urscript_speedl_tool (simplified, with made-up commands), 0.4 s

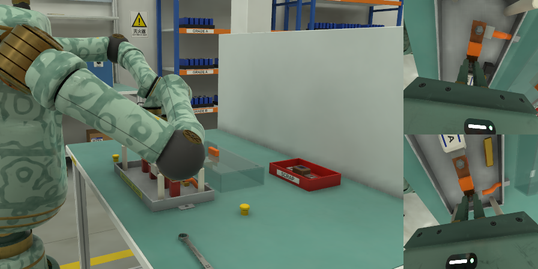R -69 324 963, 0 100 -1, 90 0 43, 12. L -140 326 1102, 0 100 0, 90 0 44, 12. Base. Camera 392, 0 22 97, 100 0 0

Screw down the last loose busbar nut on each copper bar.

right: speedl(in_tool([0.001, -0.001, 0.003, 0.00, 0.00, 2.13]), a=5)
right: rq_move(255)
left: speedl(in_tool([-0.002, 0.000, 0.000, 0.01, 0.00, 2.11]), a=5)
left: rq_move(255)
set_base([0.000, 0.000, 0.000])
